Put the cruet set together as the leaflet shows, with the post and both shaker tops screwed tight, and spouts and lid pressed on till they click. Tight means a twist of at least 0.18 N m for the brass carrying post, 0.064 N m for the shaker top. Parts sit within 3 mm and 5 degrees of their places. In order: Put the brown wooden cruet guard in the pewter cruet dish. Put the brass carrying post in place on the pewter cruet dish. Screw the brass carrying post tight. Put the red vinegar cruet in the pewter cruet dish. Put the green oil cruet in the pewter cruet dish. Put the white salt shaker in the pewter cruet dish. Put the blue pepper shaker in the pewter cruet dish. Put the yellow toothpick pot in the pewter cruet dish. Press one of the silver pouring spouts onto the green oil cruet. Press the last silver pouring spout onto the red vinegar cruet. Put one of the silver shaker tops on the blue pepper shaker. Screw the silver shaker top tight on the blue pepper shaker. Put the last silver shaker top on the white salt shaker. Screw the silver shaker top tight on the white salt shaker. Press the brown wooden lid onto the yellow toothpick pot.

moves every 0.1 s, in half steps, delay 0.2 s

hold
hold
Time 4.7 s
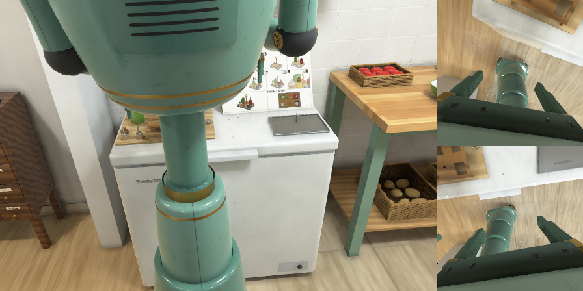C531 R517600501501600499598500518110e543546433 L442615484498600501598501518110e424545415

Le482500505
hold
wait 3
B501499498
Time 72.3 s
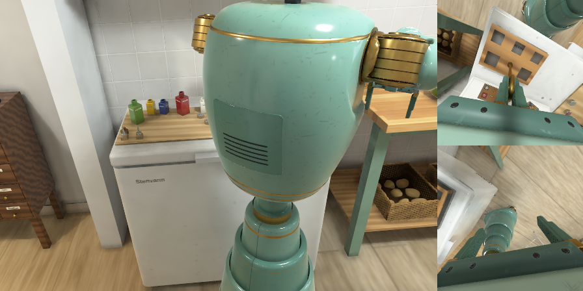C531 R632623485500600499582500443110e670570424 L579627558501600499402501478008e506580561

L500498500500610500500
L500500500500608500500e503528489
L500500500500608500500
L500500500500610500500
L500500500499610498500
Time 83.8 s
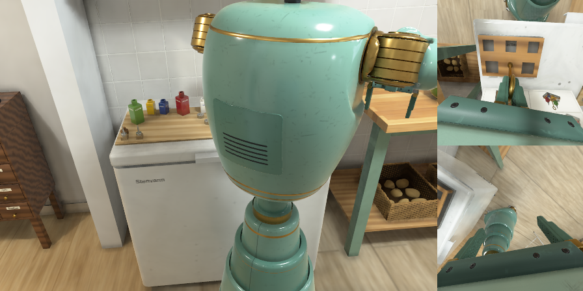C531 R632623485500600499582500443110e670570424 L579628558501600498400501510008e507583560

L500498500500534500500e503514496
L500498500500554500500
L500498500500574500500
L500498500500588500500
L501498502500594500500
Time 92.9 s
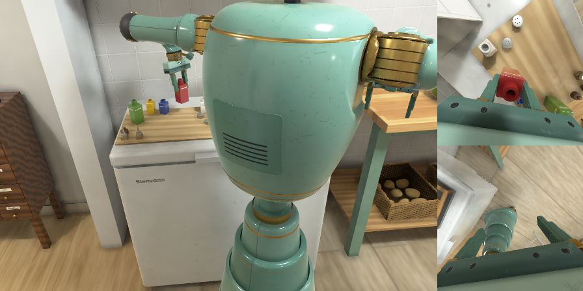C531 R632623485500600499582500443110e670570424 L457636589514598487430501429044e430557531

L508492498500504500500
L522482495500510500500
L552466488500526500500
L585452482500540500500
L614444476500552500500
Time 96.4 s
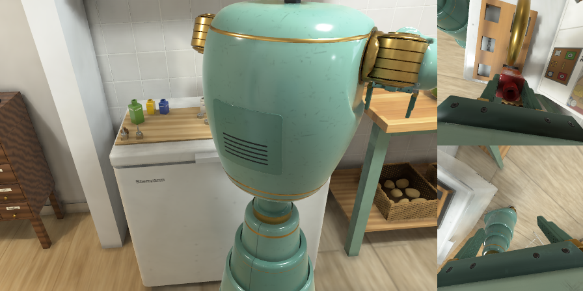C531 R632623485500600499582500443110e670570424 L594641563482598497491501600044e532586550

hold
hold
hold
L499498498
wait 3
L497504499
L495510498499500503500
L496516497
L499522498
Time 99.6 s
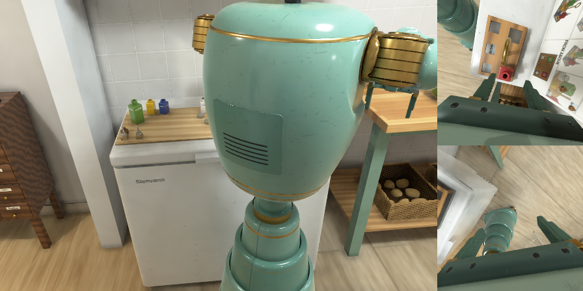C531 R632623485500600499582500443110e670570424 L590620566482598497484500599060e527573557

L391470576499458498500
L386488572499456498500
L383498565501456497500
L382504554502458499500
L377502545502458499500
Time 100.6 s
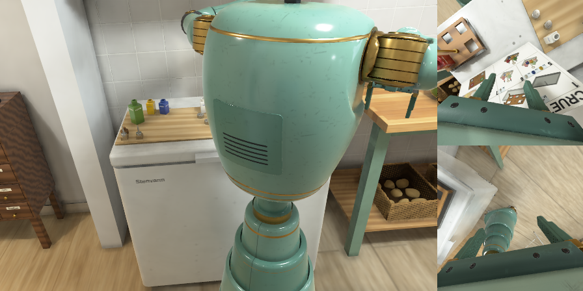C531 R632623486500600499582500443110e670570424 L530607598494599489419501559060e474563563

L372498514502458499500
L372500507503458501500
L367502496504458500500
L362506487504458500500
L366512483503458501500
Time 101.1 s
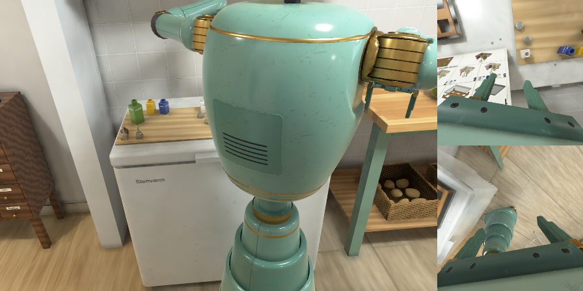C531 R632623486500600499582500443110e670570424 L495607602499599490403502522060e449560551

L372522480503458501500
L371534476503458501500
L370542469503458501500
L375544460504458503500e462480437
L380546453504458503500e467484438
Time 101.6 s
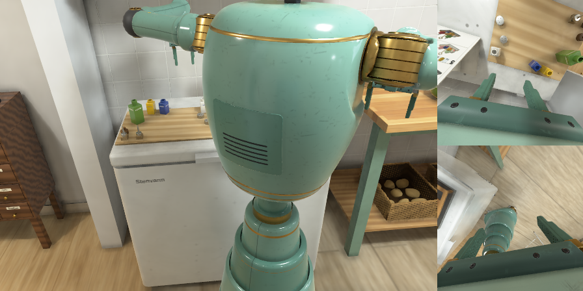C531 R632623486500600499582500443110e670570424 L458613597503600493402502482060e431554533

L383546447503458501500e472486438
L388544442503458501500
L397542439504460503500
L406542439502462504500
L426538446502468504500
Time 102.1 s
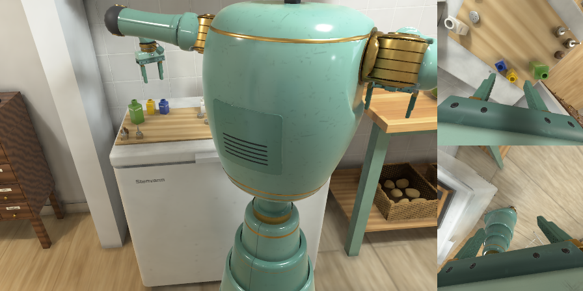C531 R632623485500600499582500443110e670570424 L423627583504600498419502442060e422548514

L449530459501476502500
L471520475501486502500
L487514489
L495508496500498500500
L499504498
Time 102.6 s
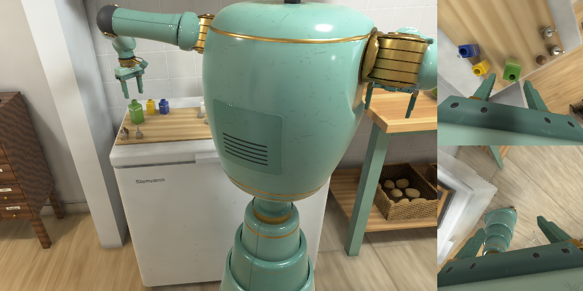C531 R632623485500600499582500443110e670570424 L408635572502600500434501425060e420548509

hold
hold
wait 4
L501498502
hold
hold
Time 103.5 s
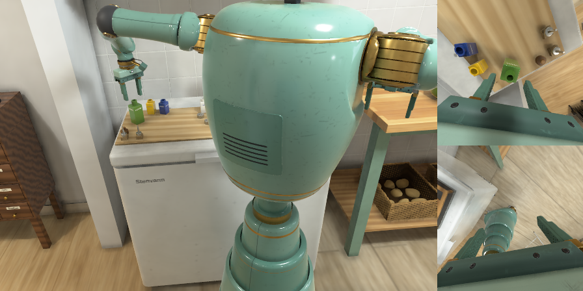C531 R632623485500600499582500443110e670570424 L407636572502600500435501424060e420548509

hold
L501512497
L502526499500502500500
L503544501
L503560501
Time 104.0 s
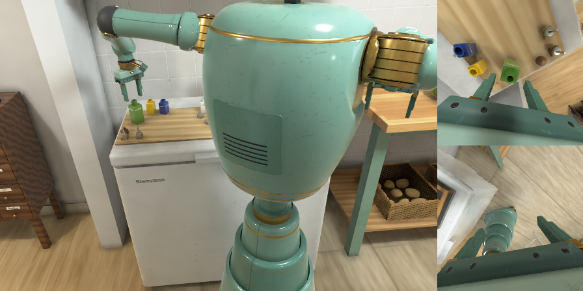C531 R632623485500600499582500443110e670570424 L407638572502600500434501425060e420548509

L500556500
L499542498
L499526498
L500512500
L500504500
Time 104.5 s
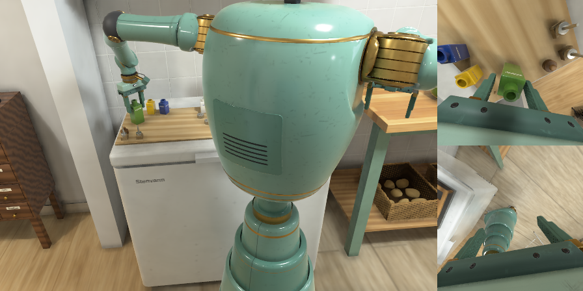C531 R632623486500600499582500443110e670570424 L408651572503600500434501425060e422553515

hold
hold
L502500499500500500460
L502500499500500500460
L500500500500500500460
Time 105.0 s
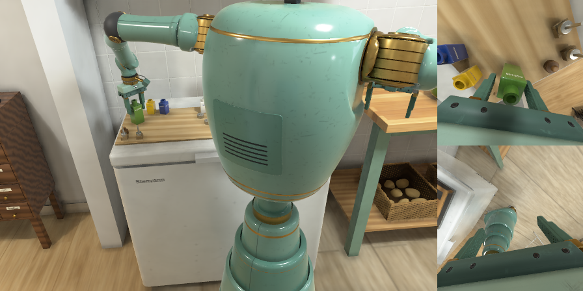C531 R632623485500600499582500443110e670570424 L408653572502600500434501425055e422554516

L499500498500500500490
L499496498500500500490
L499486498500500500490
L500470500e494492485
L500450500e490490473
L502438499
L500446500
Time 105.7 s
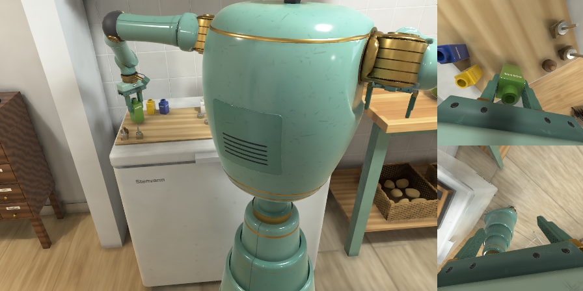C531 R632623486500600499582499443110e670570424 L408649572502600500434501425044e421553514

L500464500
L500482500
hold
hold
hold
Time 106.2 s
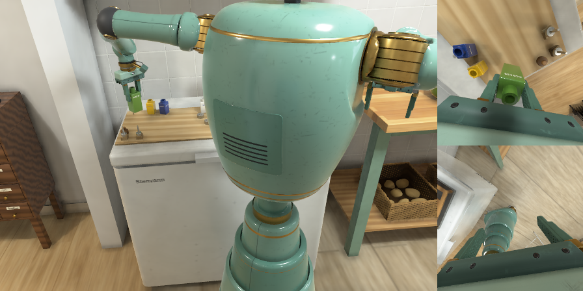C531 R632623486500600499582500443110e670570424 L408638572502600500434502425044e420549509

L507492505500504500500
L520486512500510500500
L548474526500522500500
L579462542500534500500
L604454551500544500500
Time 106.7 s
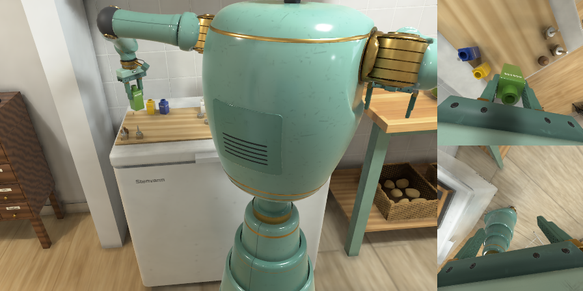C531 R632623485500600499582500443110e670570424 L411636574502600500430501429044e420549509

L620454554500550500500
L632462548500552500500
L634472539500552500500
L637482531499554498500
L637492522499552498500
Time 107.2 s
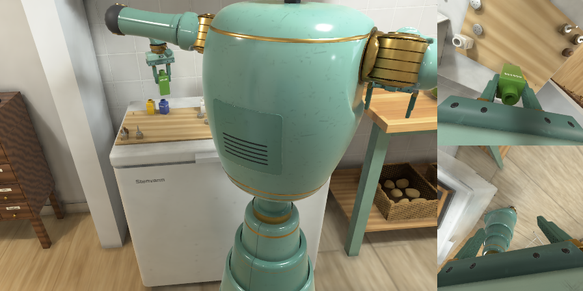C531 R632623486500600499582499443110e670570424 L442625587501600499406501466044e423549518

L640496516500554500500
L640496507500554500500
L639498496499552498500
L637500488501552497500
L634500483501552497500
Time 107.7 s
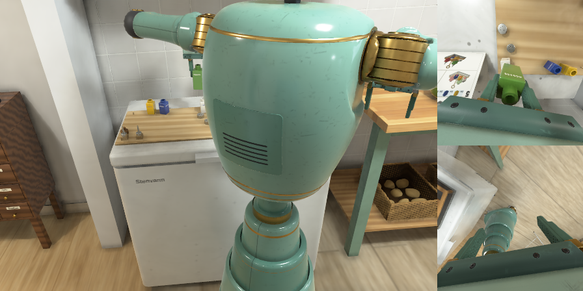C531 R632623486500600499582499443110e670570424 L480623591500600498401501517044e433556535

L633500477500552500500e569522561
L632508471500554500500
L629514465499554498500
L620526457499552498500
L613534453502552499500
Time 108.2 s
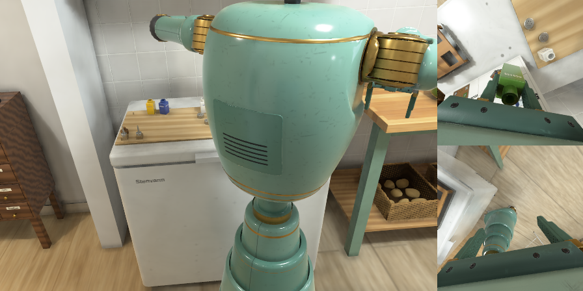C531 R632623486500600499582499443110e670570424 L517625585499600498422501563044e450563552

L611538445502552499500
L608538440499552498500
L599536438499552498500
L585534439499548498500
L566530449499538498500
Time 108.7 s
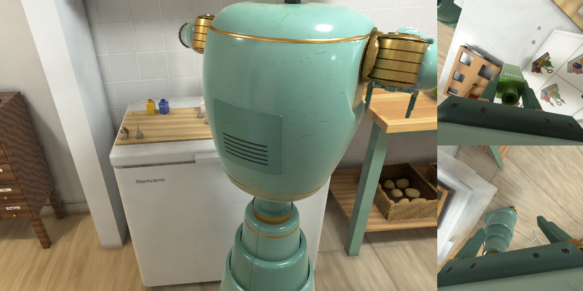C531 R632623486500600499582499443110e670570424 L550635569498600498467501594044e479575562

L545526460500528500500
L525520475500518500500
L511514487499508498500
L503508496499502498500
hold
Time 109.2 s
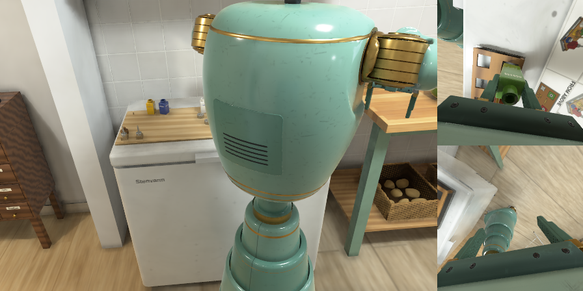C531 R632623486500600499582500443110e670570424 L561642560498600499491501600044e490581562

hold
hold
L499498498
hold
L499502498
L497508499
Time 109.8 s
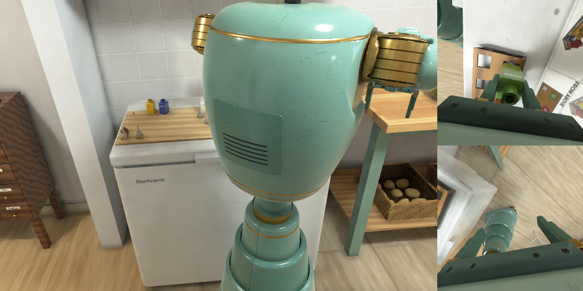C531 R632623485500600499582500443110e670570424 L561643560498600498491501600044e490581562

L496516497
L498520496
L499524498
L500526500
L500522500
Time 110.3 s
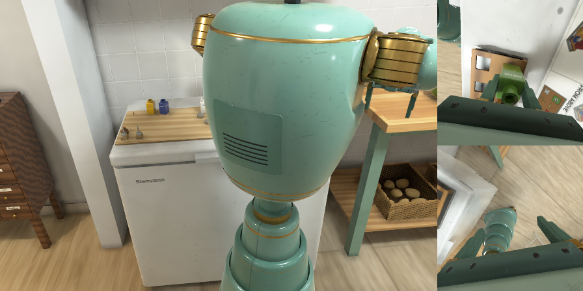C531 R632623485500600499582500443110e670570424 L561647560498600499491501600044e489583561

L500518500
L500512500
L499506498499500498514
L499502498500500500512
L499500498500500500500
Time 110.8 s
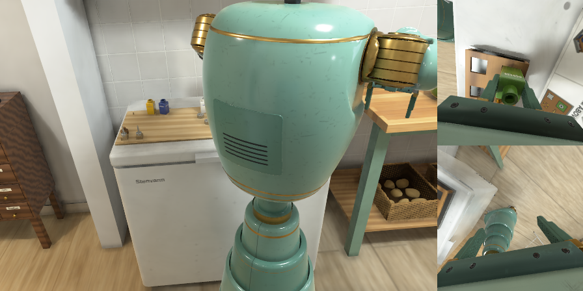C531 R632623485500600499582500443110e670570424 L561652560498600498491501600044e490586560

hold
hold
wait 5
L497484499
L497466499
L498438501
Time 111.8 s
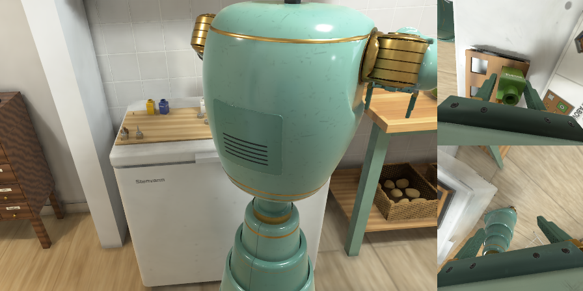C531 R632623485500600499582500443110e670570424 L561652560499600498491502600056e490586560

L493418504500498500489
L475430509500486500500
L452456516498472501500
L418480530498454501500
L392496539498440501500
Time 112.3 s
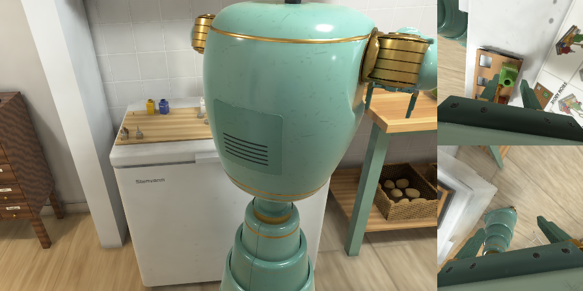C531 R632623485500600499582500443110e670570424 L556635562499600498480502598045e483576563

L378500543501432502500
L374498544501428502500
L376496548500428500500
L374498553498428501500
L373498552499430503500
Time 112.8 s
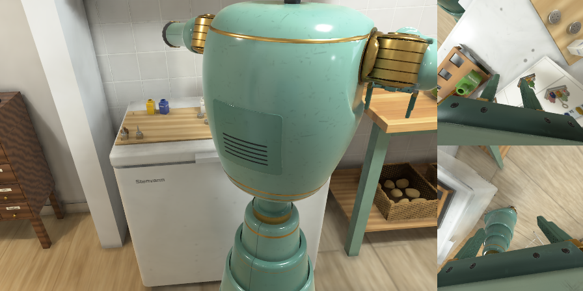C531 R632623485500600499582500443110e670570424 L527634572500600498430502572045e460570556

L373500552501430502500
L380508548500432500500
L389518543500434500500
L411534534501448502500
L432546525501462502500
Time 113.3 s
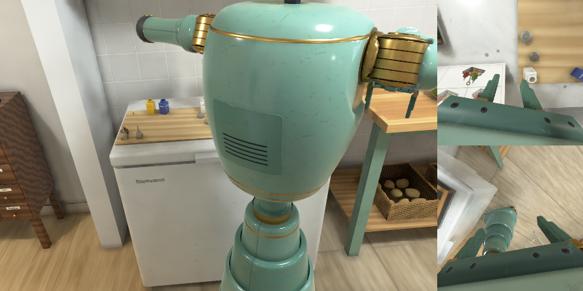C531 R632623485500600499582500443110e670570424 L491636588502600498400502507045e438561542

L458544515501476502500
L479536507501488502500
L495522503
L500510500
L500502500
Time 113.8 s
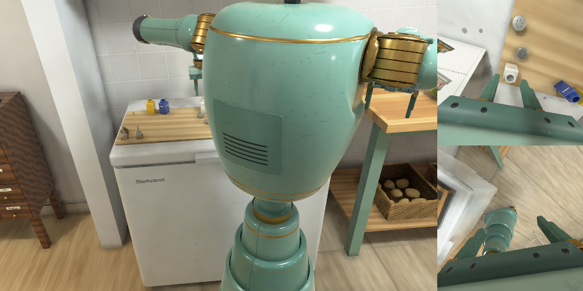C531 R632623485500600499582500443110e670570424 L480646592501600498401501486045e438562541

hold
hold
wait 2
L500510500
L500522500
L500534500
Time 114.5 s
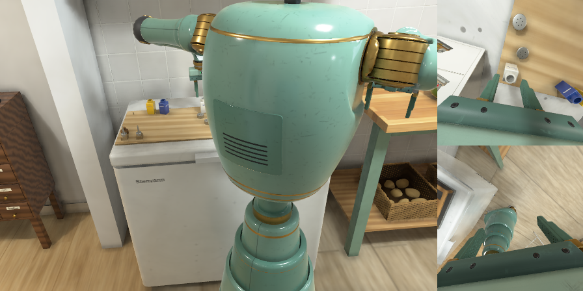C531 R632623485500600499582500443110e670570424 L480647592501600498401501486045e438562541

L500536500
L500526500
L499514498
hold
hold
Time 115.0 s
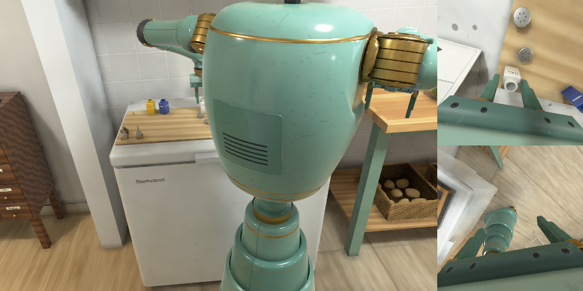C531 R632623486500600499582500443110e670570424 L480655592501600498401501486045e440565543

hold
L500500500500502500460
L500500500500502500460
L500500500500500500466
hold
L500492500
L499478498
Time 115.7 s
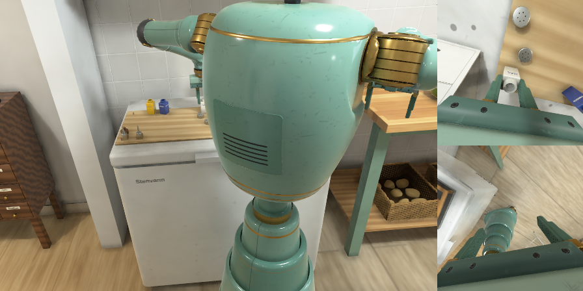C531 R632623485500600499582500443110e670570424 L480655592501600498401501487033e440565543

L499458498
L501438497
L499438498
L500454500
L499474498
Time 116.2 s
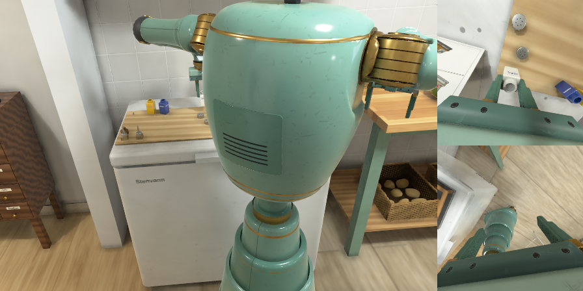C531 R632623485500600499582500443110e670570424 L480643592501600499401501487033e437561540

hold
L500496500
hold
hold
L508486498
L523468497
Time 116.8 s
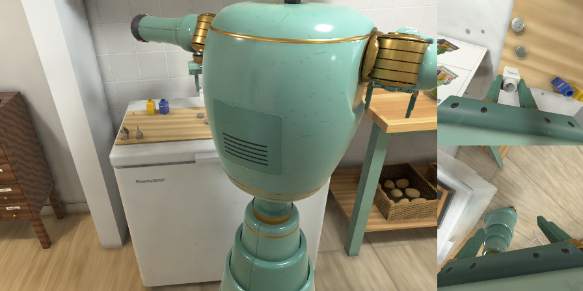C531 R632623485500600499582500443110e670570424 L480640592501600498401501487033e437560540

L557442492
L594426486
L621438476500502500500e547512545
L635460469e563516555
L635480460499502498500e569518554
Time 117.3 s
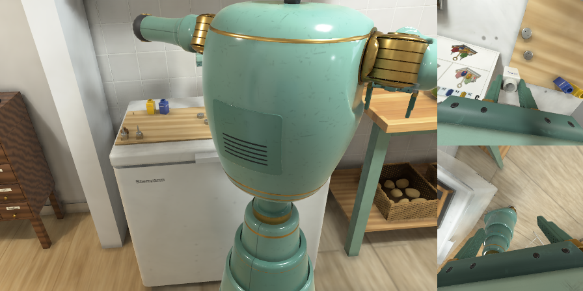C531 R632623485500600499582499443110e670570424 L492629590501600499401501486033e439561542

L628494447e574520549
L618500437500502500500e575518544
L612500429500502500500e578512540
L604498422499502498500
L596498417499502498500
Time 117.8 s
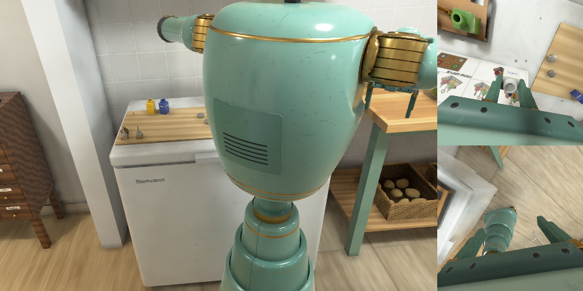C531 R632623486500600499582499443110e670570424 L527624578501600499401501488033e458565556

L586498411
L576498409500502500500
L563502414
L547512423
L531536443499502498500
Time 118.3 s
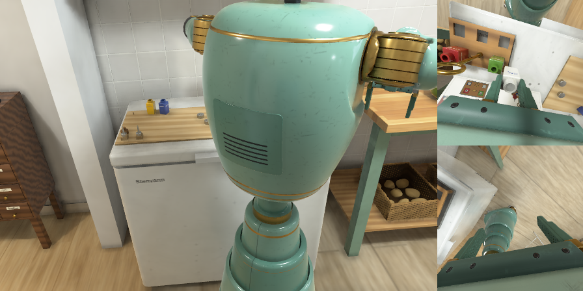C531 R632623486500600499582499443110e670570424 L553623555501600499401501490033e481567564

L518558466
L509568484
L502568495
L499556498
L500540500
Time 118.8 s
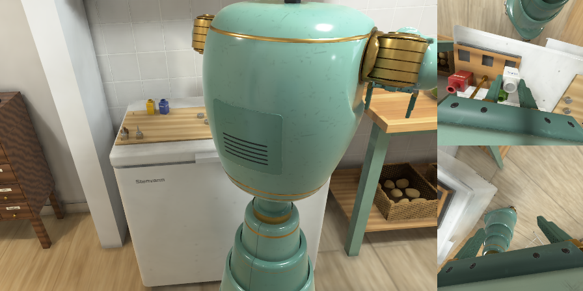C531 R632623485500600499582500443110e670570424 L561635542501600499400501491033e492575564

L500522500
L500510500
hold
hold
L497500499
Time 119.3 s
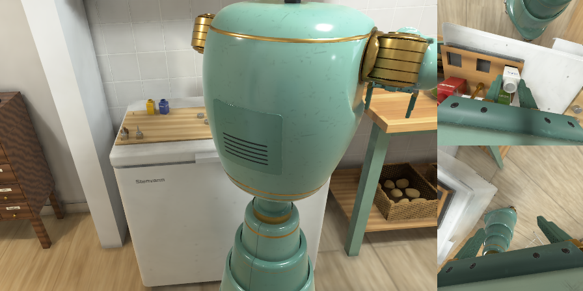C531 R632623485500600499582500443110e670570424 L562645541501600499400501491033e492581562

hold
hold
L498504501
L499510503
L498516501
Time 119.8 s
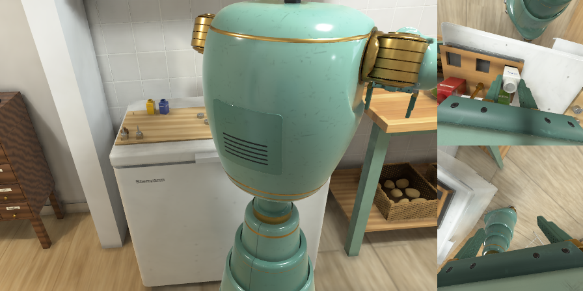C531 R632623485500600499582500443110e670570424 L561645541501600499400501491033e492581562

L500522500
L500526500
L500526500502500499500
L500522500
L500518500
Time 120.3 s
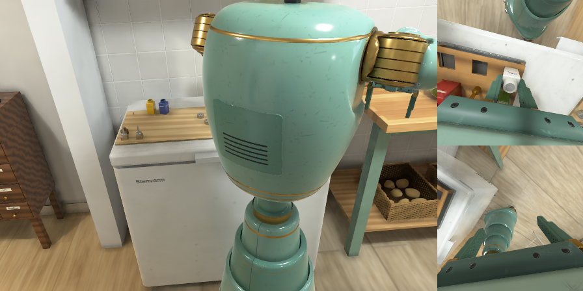C531 R632623485500600499582500443110e670570424 L561651542501600499400501491033e492584561

L500512500
L499506498500500500514
L499502498500500500513
hold
hold
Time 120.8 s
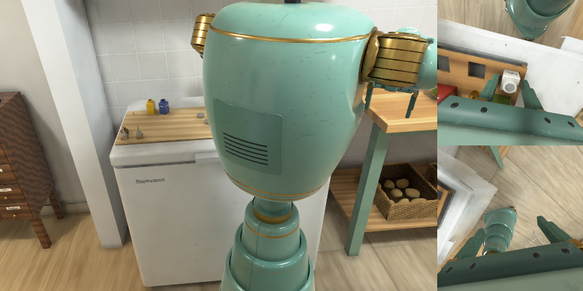C531 R632623485500600499582500443110e670570424 L561655542502600499400502491046e492587560

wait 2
L500486500
L498468501
L494436506500498500500
L487408514500496500500
L477398537500488500500
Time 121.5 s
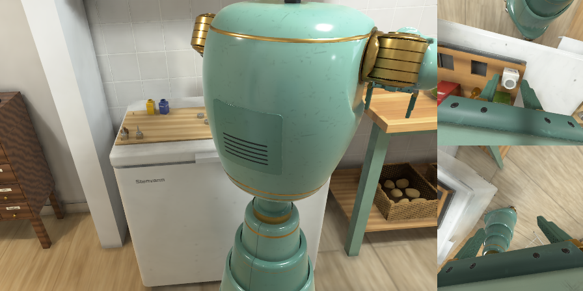C531 R632623485500600499582500443110e670570424 L561650542502600499400502491046e492585561

L465402562498482501500
L452426580498476501500
L440452591498472501500
L429478592498470501500
L421492590501472502500
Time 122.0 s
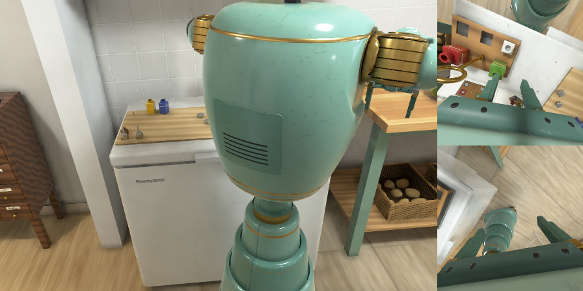C531 R632623485500600499582500443110e670570424 L552627557502600499403502476046e481569564

L411498584501472502500
L404500579500470500500
L394500573500470500500
L390500565501472502500
L384498559501472502500
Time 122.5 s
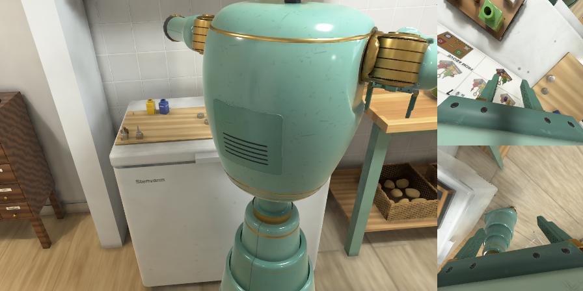C531 R632623485500600499582500443110e670570424 L528625580502600499413501450046e461565558

L382500551501472502500
L376498543503472501500
L367498535500472500500
L365500522500472500500
L367504514501470502500
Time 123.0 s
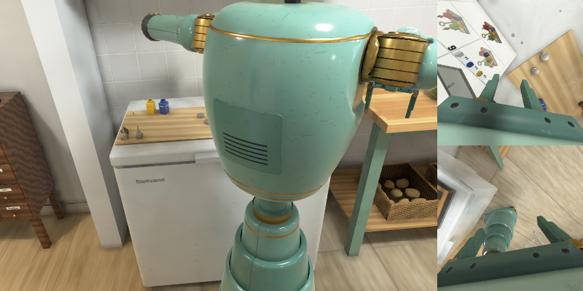C531 R632623486500600499582500443110e670570424 L495625595502600500430501429046e444561547

L362508505501470502500
L359514496500472500500
L362534487500474500500
L370556481500474500500e476490463
L393564478501478502500e484498474
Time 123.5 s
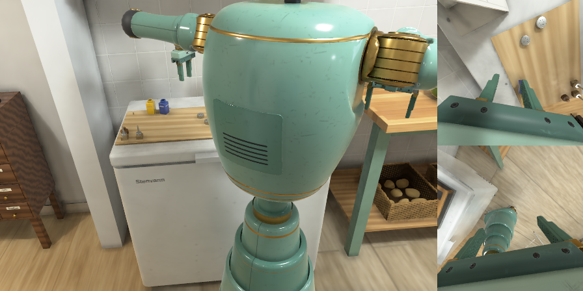C531 R632623485500600499582500443110e670570424 L458628597502600500452501412046e431555533

L421562479501484502500e492506489
L450552486501490502500e500506500
L477538494
L492522498
L499510498
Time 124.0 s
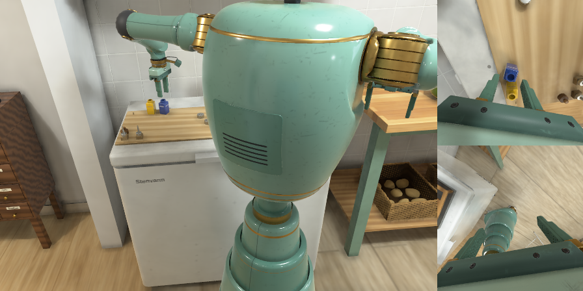C531 R632623485500600499582500443110e670570424 L435644592502600500466501406046e428555528

hold
L502500499
hold
hold
hold
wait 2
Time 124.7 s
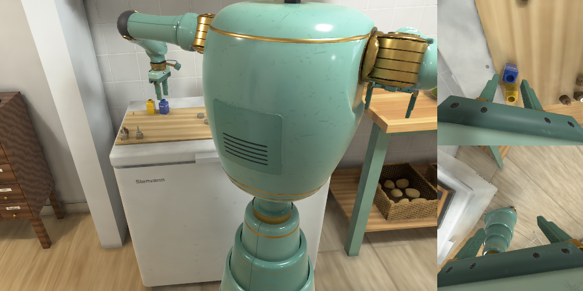C531 R632623485500600499582500443110e670570424 L434646592502600501466501406046e429555529

L501500502
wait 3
L499510498
L499522498
L500532500
L498538501
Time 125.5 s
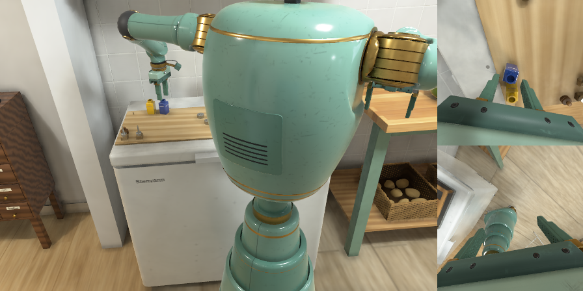C531 R632623485500600499582500443110e670570424 L434647592502600501466501406046e429556530

L498528501
L499514498
L501504497
hold
L500500500
